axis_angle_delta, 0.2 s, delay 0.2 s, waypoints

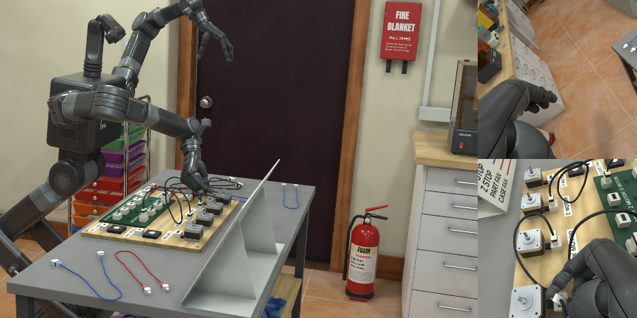R 565 -306 915, 70 -6 -71, -33 -91 -25, 0, tips -9 46 117, 18 49 123, 7 45 63, -10 43 57, -22 42 51. L 406 267 1261, 0 0 -100, -100 0 0, 96, tips 15 12 123, 21 -106 124, 4 -106 125, -13 -107 122, -28 -104 102. Base. Camera 1039 -2109 1498, -20 95 -25, 97 22 5

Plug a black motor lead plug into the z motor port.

right position: -0.1 0.0 0.3; rotation: 0.79 0.61 0.05 0.1; gripper: 0.3; thumb: 2.9 -1.3 0.8; index: -0.3 1.2 0.2; middle: 0.0 -0.3 0.9; ring: 0.0 -0.2 0.9; little: 0.1 -0.3 0.8
left position: 0.0 0.0 0.0
base: 0.0 0.0 0.0
